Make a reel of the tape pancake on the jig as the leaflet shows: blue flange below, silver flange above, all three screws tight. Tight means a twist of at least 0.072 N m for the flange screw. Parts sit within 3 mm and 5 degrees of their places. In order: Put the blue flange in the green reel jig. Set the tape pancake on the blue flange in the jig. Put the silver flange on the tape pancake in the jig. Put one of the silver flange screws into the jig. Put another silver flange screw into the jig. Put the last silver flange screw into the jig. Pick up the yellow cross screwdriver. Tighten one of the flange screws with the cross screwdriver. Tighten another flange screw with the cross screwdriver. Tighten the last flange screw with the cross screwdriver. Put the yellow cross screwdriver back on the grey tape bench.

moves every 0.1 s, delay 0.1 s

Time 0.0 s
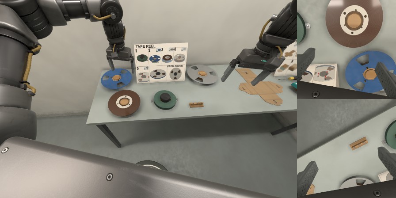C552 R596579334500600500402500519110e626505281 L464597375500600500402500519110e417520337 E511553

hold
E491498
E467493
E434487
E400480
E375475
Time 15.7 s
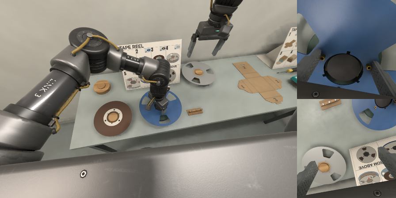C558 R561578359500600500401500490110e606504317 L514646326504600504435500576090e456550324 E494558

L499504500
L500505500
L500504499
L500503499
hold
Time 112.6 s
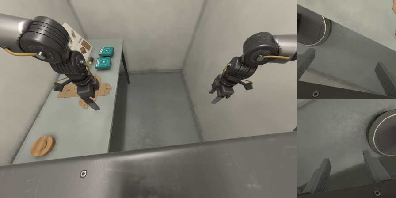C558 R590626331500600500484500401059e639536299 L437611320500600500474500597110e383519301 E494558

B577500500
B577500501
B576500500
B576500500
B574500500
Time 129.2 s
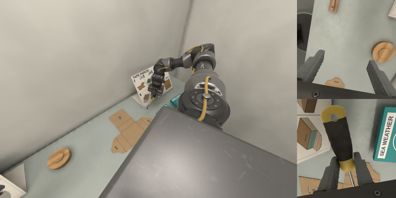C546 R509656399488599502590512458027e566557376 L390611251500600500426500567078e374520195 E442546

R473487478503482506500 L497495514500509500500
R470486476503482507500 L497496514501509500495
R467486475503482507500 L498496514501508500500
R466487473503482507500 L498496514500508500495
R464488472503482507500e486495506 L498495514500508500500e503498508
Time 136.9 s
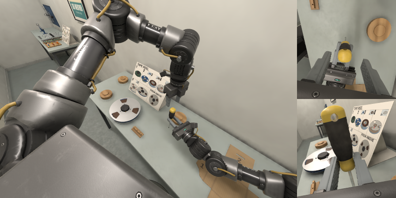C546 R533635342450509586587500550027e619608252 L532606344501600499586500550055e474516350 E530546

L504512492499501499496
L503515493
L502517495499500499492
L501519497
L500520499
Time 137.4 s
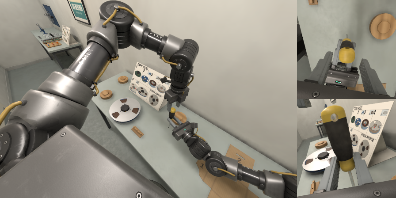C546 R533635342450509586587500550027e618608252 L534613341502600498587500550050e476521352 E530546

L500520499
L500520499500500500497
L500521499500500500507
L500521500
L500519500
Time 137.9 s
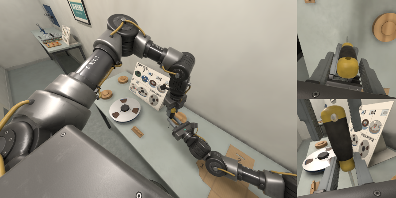C546 R533635342450509586587500550027e618608252 L534624340502600498587500550047e478528353 E530546

L500518499e505510501
L501513499
L500509500500500500503
L500505500
L500501500500500500495
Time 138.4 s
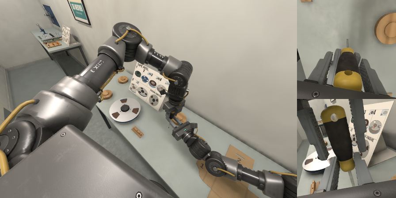C546 R533636342450509586587500550027e618608252 L534632340501600498587500550050e480534354 E530546

hold
L500499500500500500460
L500500500500500500460
L500500499500500500467
hold
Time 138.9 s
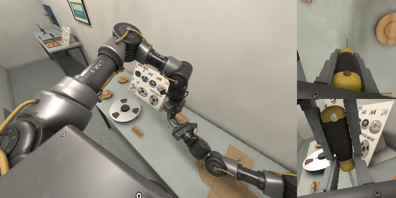C546 R533636342450509586587500550027e618608252 L534632340501600498587500550033e480534354 E530546

hold
hold
R500499500500500500528
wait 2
R500501500
hold
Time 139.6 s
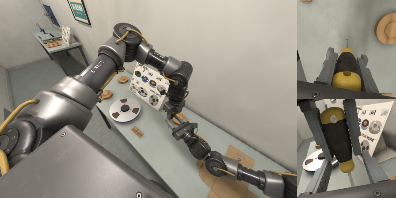C546 R533636342450509586587500550055e618608252 L534632340501600497587500550033e480535354 E530546

hold
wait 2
L498499504
L495500508
L492500512
L490499515
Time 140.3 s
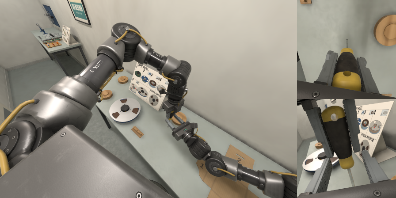C546 R533636342450509586587500550055e618608252 L533632342501600497587500550033e479534355 E530546

L488499519500497500500
L486500520500494500500
L483500521501489500500
L479500521501485501500
L473500521501482501500
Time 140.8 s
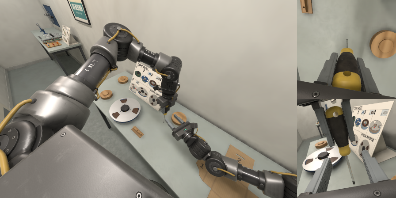C546 R533636342450509586587500550055e618608252 L526632352502600498580500560033e471535357 E530546

L469500519501481501500e471499505
L467499517500480500500
L467498516500480500500
L468498516500480501500
L468499516501480501500
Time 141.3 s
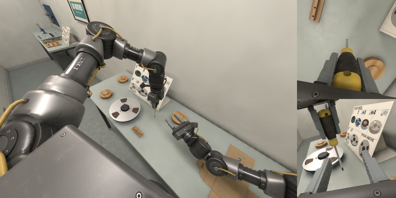C546 R533635342450509586587500550055e619608252 L510631362501600499555500584033e456534360 E530546

L470500516501480501500
L471500517500480501500e475499500
L472500517500480501500
L473500517500480500500
L473501516500480500500
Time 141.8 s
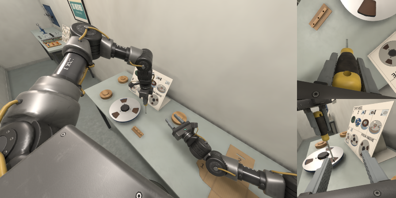C546 R533635342450509586587500550055e619608252 L494631371500600500522500598033e441535360 E530546

L473501517500480500500
L473501516500480500500
L474502516500480500500
L475502516500480500500
L475503515500480500500e483502497
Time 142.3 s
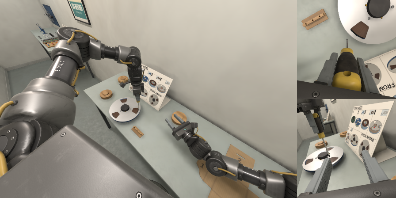C546 R533635342450509586587500550055e619608252 L481632379501600500485501599033e429538360 E530546

L475504514500480500500
L476504514500480501500
L478505513500482501500
L481504512501483500500
L484504510501485500500
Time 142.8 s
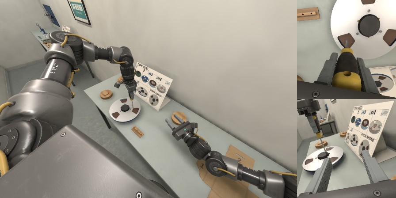C546 R533635342450509586587500550055e619608252 L468635387500600499452501588033e421541358 E530546

L486504509500487500500
L489507507500489500500
L492509505500491500500
L494510504500494500500
L496509503500496500500
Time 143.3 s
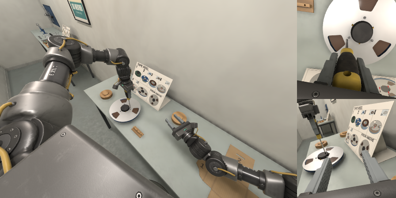C546 R533635342450509586587500550055e619608252 L462638391500600500435500576033e417544357 E530546

L498506501
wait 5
L500499499
hold
hold
hold
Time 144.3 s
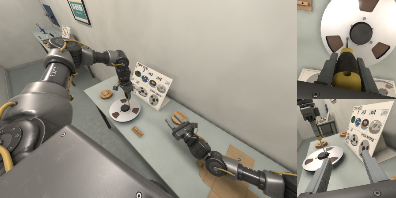C546 R533635342450509586587500550055e619608252 L461640391500600500433500574033e417546358 E530546

L500500500
L500501501
L500503501
L499504501
L499504500
L500504500
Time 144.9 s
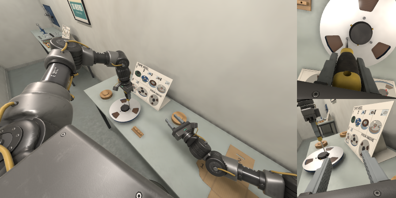C546 R533635342450509586587500550055e619608252 L461642392500600500433500574033e418546358 E530546

L500503500
L500502500
hold
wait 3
L501501500
L501502500
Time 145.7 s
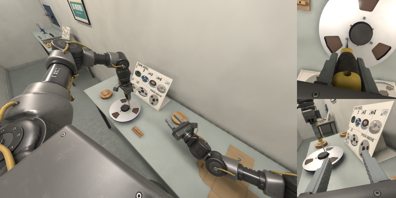C546 R533635342450509586587500550055e619608252 L461643392500600500433500574033e418547358 E530546

L500502500
L500501499
L500501499
hold
hold
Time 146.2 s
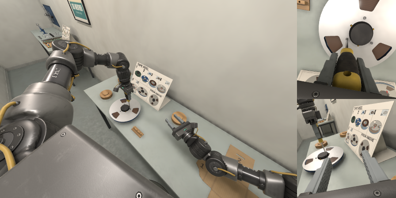C546 R533635342450509586587500550055e619608252 L461644392500600500433500574033e418548358 E530546

L500501499500514500500e502495500
L500501499500529500500
L500501499500537500500
L500501499500536500500
L500501499500536500500e501501500
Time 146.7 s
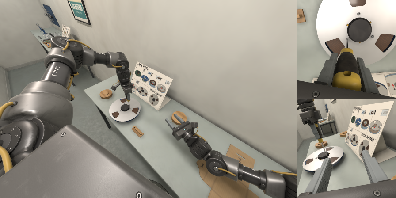C546 R533634342450509586587500550055e619608252 L461643392500600500461500592033e418545358 E530546

Re499497501 L500501499500537500500
L500501499500537500500e502499501
L500501499500534500500
L500501499500521500500e500504500
hold
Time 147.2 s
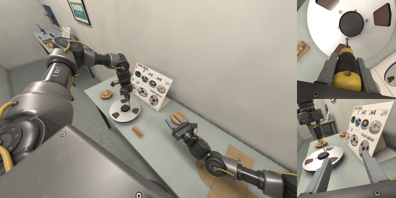C546 R533636342450509586587500550055e618608252 L461645391500600500524500597033e419546358 E530546

L500501501499501500500
hold
L500501500
L500501500500502500500
L500501499500517500500
